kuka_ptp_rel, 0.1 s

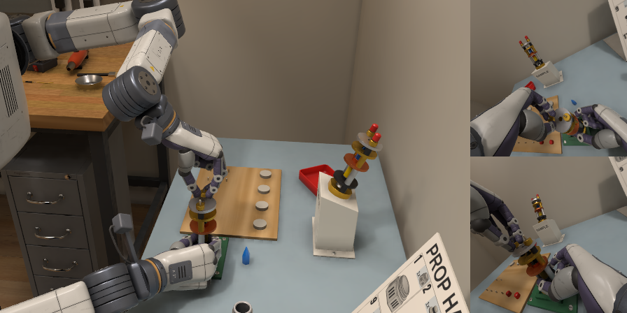R joints 20 49 -39 106 94 -17 27, 539 -107 864, 5 93 -36, 99 -1 12, 7, tips 22 31 124, 17 63 125, 6 43 72, -10 40 64, -21 39 58. L joints 102 1 -98 91 66 -95 110, 538 -83 964, 2 0 -100, -93 -35 -2, 5, tips 14 -37 124, 23 -56 125, 6 -57 124, -10 -42 56, -22 -41 51. Torso joints 630. Base. Camera 677 -841 1475, -9 86 -50, 99 11 1

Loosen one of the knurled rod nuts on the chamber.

R: PTP_REL {A1 0.02, A2 0.04, A3 0.02, A4 0.03, A5 0.01, A6 -0.02, A7 0.06}
R: GRIP(8.3)
L: PTP_REL {A1 -1.16, A2 -1.60, A3 1.24, A4 -2.78, A5 0.19, A6 -3.73, A7 2.82}
L: GRIP(0.0)
